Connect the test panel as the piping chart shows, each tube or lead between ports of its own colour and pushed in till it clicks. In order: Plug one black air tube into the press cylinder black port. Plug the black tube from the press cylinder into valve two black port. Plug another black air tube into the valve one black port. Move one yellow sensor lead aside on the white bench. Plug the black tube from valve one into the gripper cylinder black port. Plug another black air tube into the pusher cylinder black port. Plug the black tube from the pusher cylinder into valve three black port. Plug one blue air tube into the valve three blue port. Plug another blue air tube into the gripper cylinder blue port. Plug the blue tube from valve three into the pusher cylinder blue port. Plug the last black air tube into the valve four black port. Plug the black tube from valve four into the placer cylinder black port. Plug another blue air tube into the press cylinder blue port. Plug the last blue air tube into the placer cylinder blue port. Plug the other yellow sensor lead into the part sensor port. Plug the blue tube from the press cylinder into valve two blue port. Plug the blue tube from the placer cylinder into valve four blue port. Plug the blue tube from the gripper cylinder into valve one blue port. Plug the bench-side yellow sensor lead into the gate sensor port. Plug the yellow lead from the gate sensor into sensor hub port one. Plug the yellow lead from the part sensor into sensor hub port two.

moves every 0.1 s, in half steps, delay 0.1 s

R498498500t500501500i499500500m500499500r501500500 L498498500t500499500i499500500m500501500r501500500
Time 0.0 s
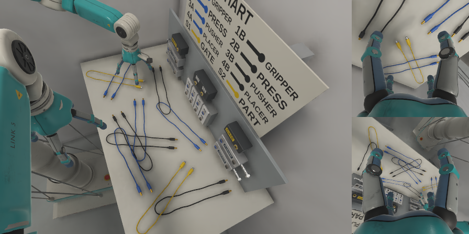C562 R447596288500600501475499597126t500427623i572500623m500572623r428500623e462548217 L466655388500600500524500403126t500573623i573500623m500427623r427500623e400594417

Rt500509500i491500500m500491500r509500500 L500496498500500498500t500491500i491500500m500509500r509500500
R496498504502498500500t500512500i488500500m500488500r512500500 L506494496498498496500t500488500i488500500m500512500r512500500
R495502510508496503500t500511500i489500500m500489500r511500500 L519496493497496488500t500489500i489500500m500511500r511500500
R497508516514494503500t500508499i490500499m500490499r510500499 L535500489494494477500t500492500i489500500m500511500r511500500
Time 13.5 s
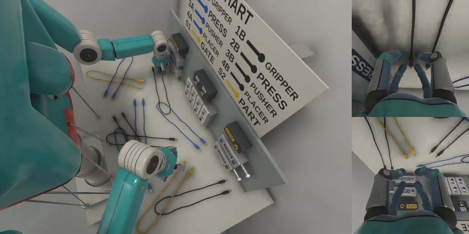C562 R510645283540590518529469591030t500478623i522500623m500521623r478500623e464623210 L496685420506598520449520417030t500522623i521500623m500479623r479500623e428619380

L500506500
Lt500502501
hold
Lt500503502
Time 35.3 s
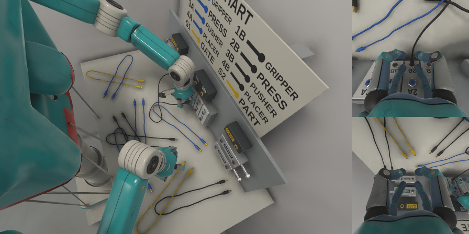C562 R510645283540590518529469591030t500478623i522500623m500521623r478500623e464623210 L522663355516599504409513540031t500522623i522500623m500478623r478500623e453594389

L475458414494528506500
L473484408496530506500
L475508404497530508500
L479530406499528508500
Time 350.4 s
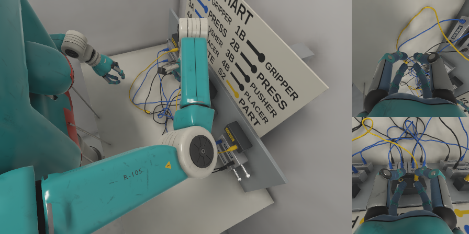C562 R519622351506599512536486592030t500478623i522500623m500522623r478500623e512582273 L451656378547587511517479596022t500518623i517500623m500482623r482500623e355621383

L518546505502536546500
L518546505497536544500
L517546507491534541500
L513542507490526531500e565500517
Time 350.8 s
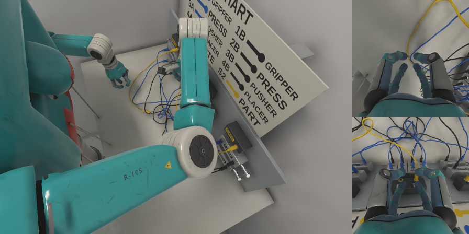C562 R519622351506599512536486592030t500478623i522500623m500522623r478500623e512582273 L455667379518598504548487587022t500518623i517500623m500482623r482500623e375624394

L510532503490518521500
L504520500493510511500
L502508500
hold
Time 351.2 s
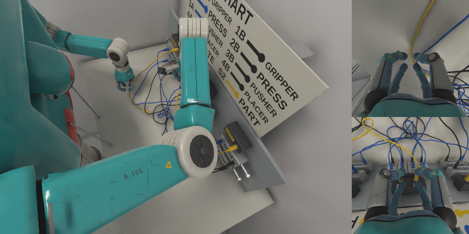C562 R519622351506599512536487592030t500478623i522500623m500522623r478500623e512582273 L457675379500600496562503579022t500518623i517500623m500482623r482500623e386624397

hold
hold
Re496508500
Re481528507
R498496500e465544513 L498498500
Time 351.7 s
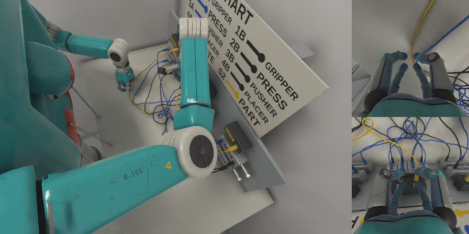C562 R519622351506599512536487592030t500478623i522500623m500522623r478500623e511582273 L457675379500600496562503579022t500518623i517500623m500482623r482500623e386624397

Re459546517
Re456542519
R498498500e454540520
Re452534522
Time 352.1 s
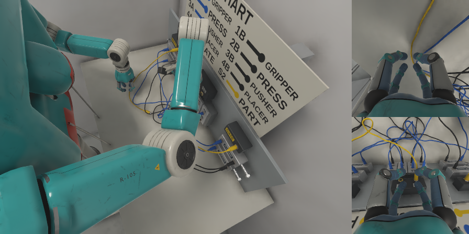C562 R519622351506599512536486592030t500478623i522500623m500522623r478500623e503592276 L457675379500600496562503579022t500518623i517500623m500482623r482500623e386624397

Re465522517
hold
hold
hold
